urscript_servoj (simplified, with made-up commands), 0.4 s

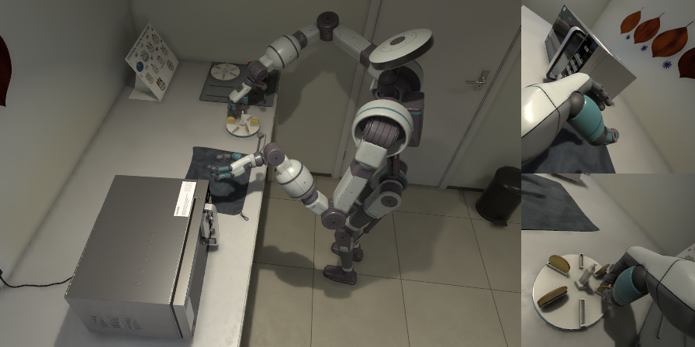R joints 114 34 -115 93 86 -34 18, 774 -32 53, 0 0 -100, 71 70 0, 0, tips 22 47 154, 34 68 155, 10 69 155. L joints 22 12 16 131 -19 -69 101, 647 481 191, 97 0 -26, 0 -100 0, 56, tips 21 -20 153, 34 -96 154, 9 -96 154. Torso joints 537. Base. Camera 40 1543 1439, 24 -64 -73, -93 -37 2
right: servoj([1.9903, 0.5959, -2.0102, 1.6209, 1.5074, -0.5977, 0.3165])
right: rq_move(254)
right: set_thumb([0.022, 0.047, 0.154])
right: set_index([0.034, 0.068, 0.155])
right: set_middle([0.010, 0.069, 0.155])
left: servoj([0.3811, 0.2130, 0.2844, 2.2894, -0.3230, -1.2040, 1.7696])
left: rq_move(135)
left: set_thumb([0.021, -0.020, 0.153])
left: set_index([0.034, -0.096, 0.154])
left: set_middle([0.009, -0.096, 0.154])
set_torso([0.537])
set_base([0.000, 0.000, 0.0000])

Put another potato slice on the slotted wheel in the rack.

right: rq_move(246)
right: set_thumb([0.022, 0.045, 0.154])
right: set_index([0.034, 0.070, 0.155])
right: set_middle([0.009, 0.071, 0.155])
left: set_thumb([0.022, -0.020, 0.153])
left: set_index([0.034, -0.097, 0.154])
set_base([0.000, 0.000, 0.0002])
